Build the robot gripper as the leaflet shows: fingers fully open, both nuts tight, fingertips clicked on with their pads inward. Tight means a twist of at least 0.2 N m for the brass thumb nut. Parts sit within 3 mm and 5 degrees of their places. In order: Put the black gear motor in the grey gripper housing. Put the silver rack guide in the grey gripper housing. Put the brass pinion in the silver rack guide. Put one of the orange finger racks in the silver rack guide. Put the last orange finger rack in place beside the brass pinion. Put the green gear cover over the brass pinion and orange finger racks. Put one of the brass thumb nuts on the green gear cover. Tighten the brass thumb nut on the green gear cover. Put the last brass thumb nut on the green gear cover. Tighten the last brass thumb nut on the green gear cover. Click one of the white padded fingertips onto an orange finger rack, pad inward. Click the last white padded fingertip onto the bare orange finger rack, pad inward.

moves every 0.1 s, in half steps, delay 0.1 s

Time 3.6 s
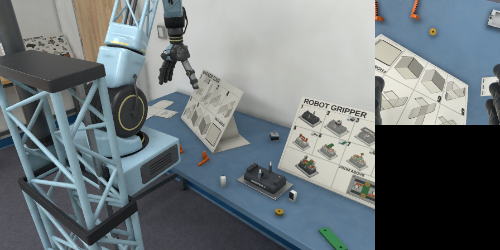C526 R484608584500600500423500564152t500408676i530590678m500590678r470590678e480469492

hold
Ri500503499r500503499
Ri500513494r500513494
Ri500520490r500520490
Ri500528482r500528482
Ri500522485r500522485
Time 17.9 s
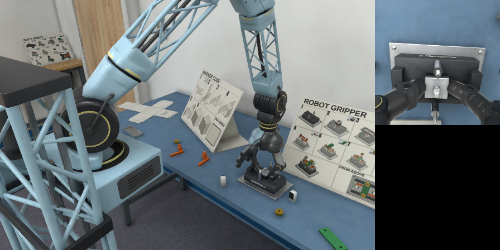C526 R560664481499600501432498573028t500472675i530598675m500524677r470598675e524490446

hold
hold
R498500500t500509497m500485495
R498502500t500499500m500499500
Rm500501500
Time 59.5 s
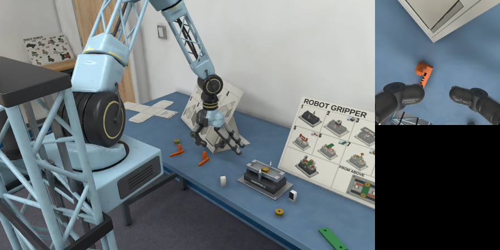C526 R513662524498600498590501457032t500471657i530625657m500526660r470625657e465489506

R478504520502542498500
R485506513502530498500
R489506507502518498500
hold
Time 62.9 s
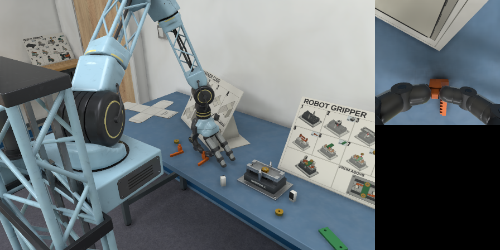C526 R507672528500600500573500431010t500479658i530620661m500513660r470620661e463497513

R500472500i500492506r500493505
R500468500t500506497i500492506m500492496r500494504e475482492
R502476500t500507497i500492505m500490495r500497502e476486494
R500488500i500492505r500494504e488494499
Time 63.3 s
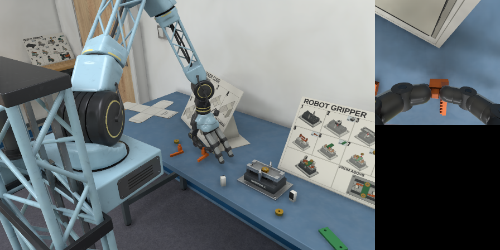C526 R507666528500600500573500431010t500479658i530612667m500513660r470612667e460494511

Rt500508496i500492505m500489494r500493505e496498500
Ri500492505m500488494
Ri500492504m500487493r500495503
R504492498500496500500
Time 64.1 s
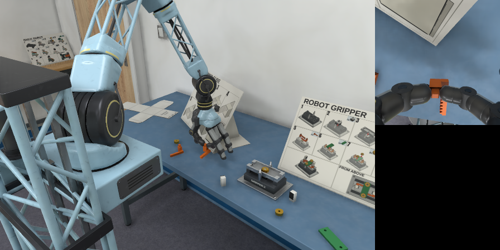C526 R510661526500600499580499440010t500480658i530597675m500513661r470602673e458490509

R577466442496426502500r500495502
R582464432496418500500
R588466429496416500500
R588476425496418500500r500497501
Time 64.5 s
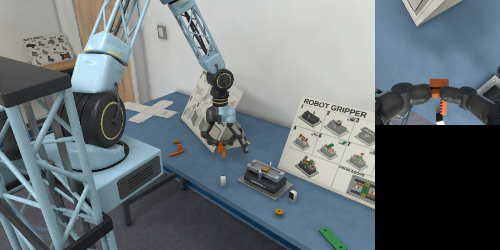C526 R526654513501600496600499491010t500480658i530595676m500513661r470596675e470485499

R586484426496420500500
R578494432496426498500
R567502441496438496500
R552510450496450496500
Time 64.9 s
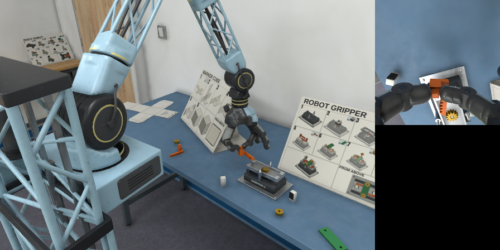C526 R543651499504600495589498545010t500480658i530595676m500513661r470594676e485481486

R539512459496462496500
R529512468498472498500
R520510477498482496500
R511508489
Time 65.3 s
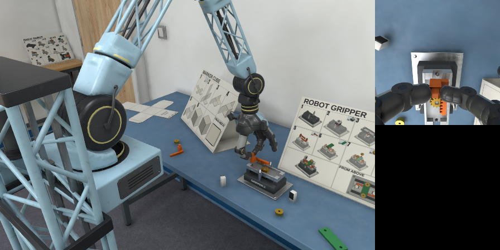C526 R551654491507600495575498567010t500480658i530595676m500513661r470594676e494482479

R502504496498498498500
hold
R500500500500500500500
hold
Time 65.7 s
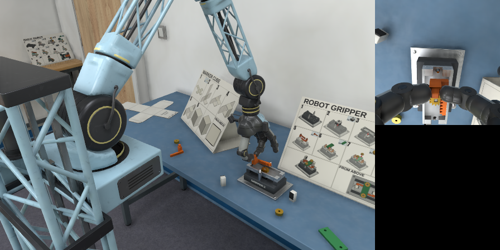C526 R552655490509599494573497568010t500480658i530595676m500513661r470594676e495483479

hold
R500502500500498498500
R502506500
R500508500500500498500
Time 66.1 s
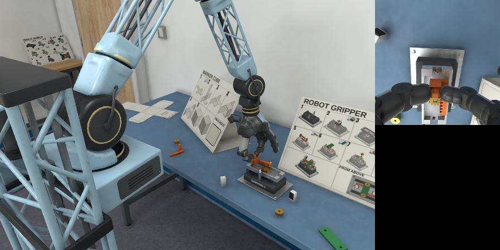C526 R552655490510599495572497569010t500480658i530595676m500513661r470594676e495483479

R500508500
R500506502502500500500
R502502504502500502500
R504500502506500504500
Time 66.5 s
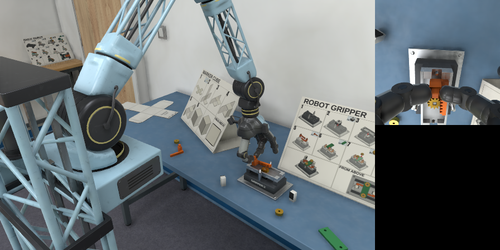C526 R552656490510599495573496569010t500480658i530595676m500513661r470594676e496484480

R502500500507500509500
R502500496509500509500
R502502496509500509500
R502502498508500507500
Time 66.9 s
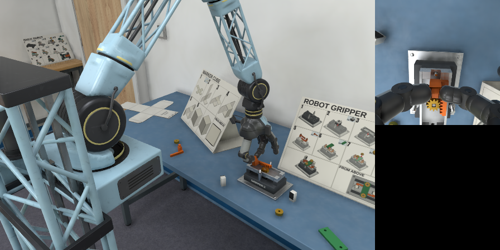C526 R553657490505600500573496568010t500480658i530595676m500513661r470594676e501483474

hold
R500502500
hold
hold
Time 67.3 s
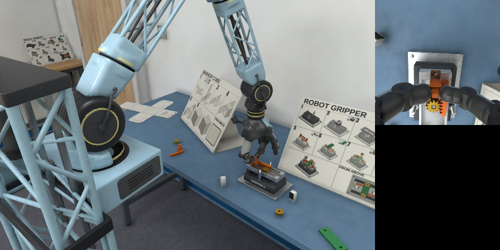C526 R553657490503600502573497568010t500480658i530595676m500513661r470594676e504483469

hold
R500498500
R500494500
R500486500e486492505
R500480500e482488503
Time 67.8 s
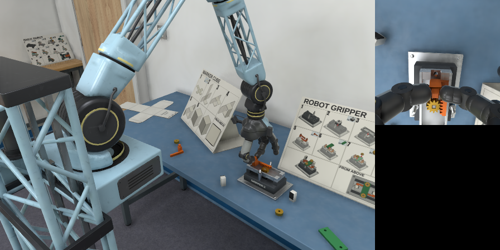C526 R553657490502600502573497568010t500480658i530595676m500513661r470594676e504483469

R500484502e488490501
R500494500e496496500
hold
hold
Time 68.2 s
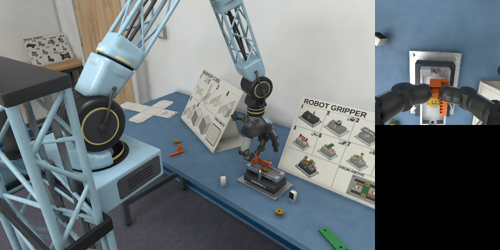C526 R553654490503600503573496568010t500480658i530595676m500513661r470594676e502481470

R498506498493500491500
R496512498487500485500
R494514502
R498510502
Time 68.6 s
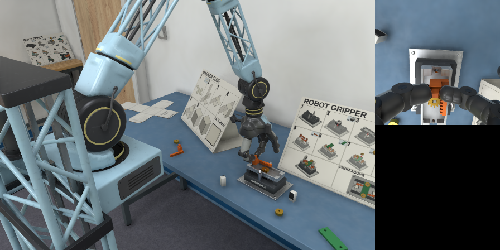C526 R553655490507600498573496568010t500480658i530595676m500513661r470594676e498482475

R502506500
R500502506500498500500
R498500504504498504500
R502500498508500507500
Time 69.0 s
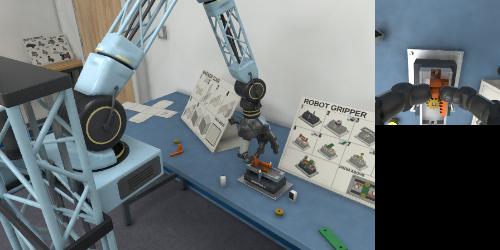C526 R552657490509600497572496569010t500480658i530595676m500513661r470594676e498484478

R506502494511500509500
R502504496509500509500
R502502496508500507500
R500502498
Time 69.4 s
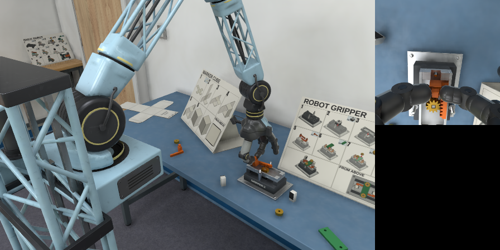C526 R553657490504600503572495569010t500480658i530595676m500513661r470594676e504483470

hold
hold
hold
R500496500
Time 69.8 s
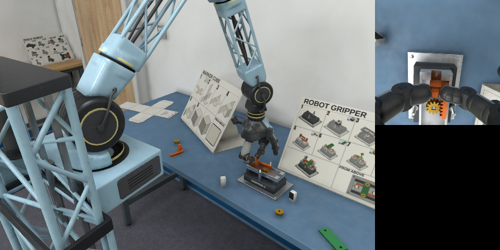C526 R553657490502600504572495569010t500480658i530595676m500513661r470594676e506483468

R500492500
R500484500
R500478498
R500482498
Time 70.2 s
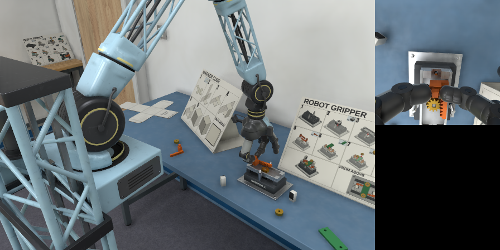C526 R553655490502600504573495569010t500480658i530595676m500513661r470594676e505482467

hold
hold
hold
R498508502498500500500
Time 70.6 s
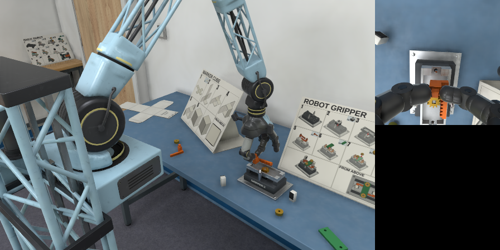C526 R553654489502600504572495569010t500480658i530595676m500513661r470594676e503481466

R498516502496500498500
R498516502496500498500
R498510500
R500506502
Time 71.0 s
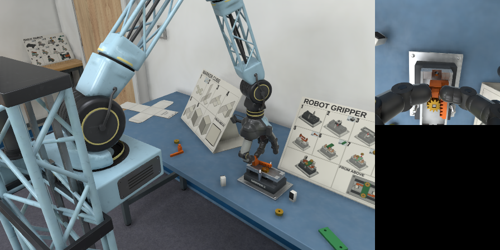C526 R552656490503600502572496569010t500480658i530595676m500513661r470594676e503483469

R500504504502500502500
R502502502506500504500
R502502498508500507500
R504502498509500509500
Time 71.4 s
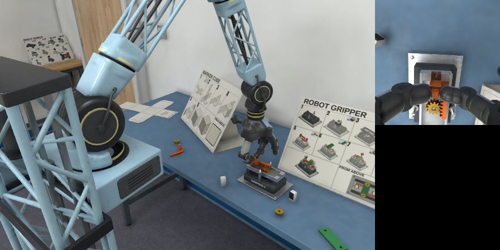C526 R553657490501600505573496569010t500480658i530595676m500513661r470594676e505483468

R504502498509500509500
R502502496508500507500
hold
hold
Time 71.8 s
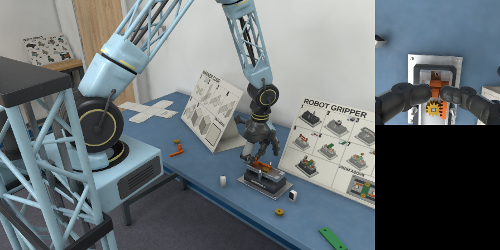C526 R553658490496599510573496568010t500480658i530595676m500513661r470594676e511484461

hold
hold
R502500500500500502500
R502502502498498504500
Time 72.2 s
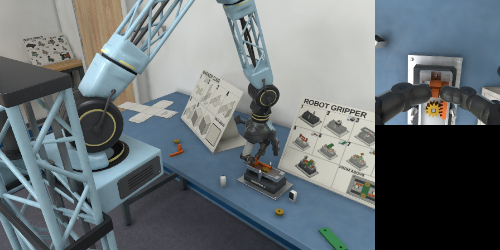C526 R553658490496599510573496568010t500480658i530595676m500513661r470594676e511484460

R502504502
R500506502
R500504500
hold
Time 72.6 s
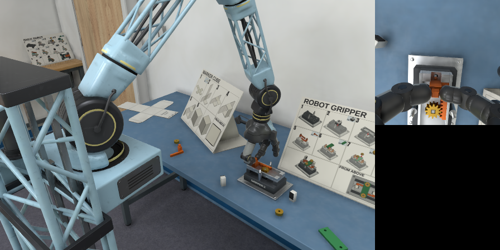C526 R553658490495599509572498569010t500480658i530595676m500513661r470594676e512485461

hold
R500502500t500504498m500493497
Rt500501500m500499500
Rt500499500m500501500
hold
R500498500t500498500m500502500
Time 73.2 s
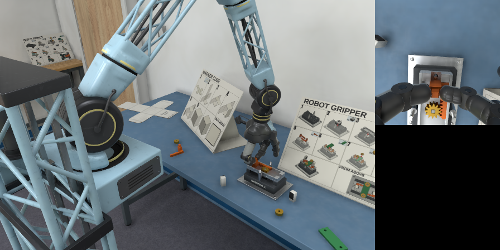C526 R553658490495599509572498569011t500479658i530595676m500513661r470594676e512485461

R500492500t500498500m500502500
R500486500t500495500i500505497m500506500r500506497
R502480500t500493500i500516491m500510500r500518491
R502476500t500491500i500520489m500511499r500520489
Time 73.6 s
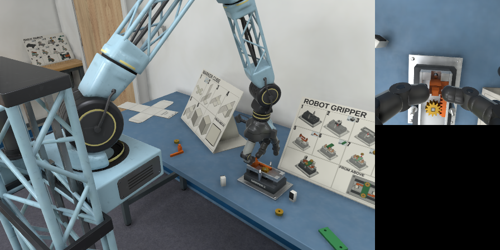C526 R553656490495599509572498569017t500476658i530597675m500517661r470597675e511484461

R500474502500502500500t500495500i500519488r500516490
R489476507500508500500t500498500i500515489r500513490
R479480516498514500500i500506494m500502500r500511491
R461490531496526500500t500501500i500504497
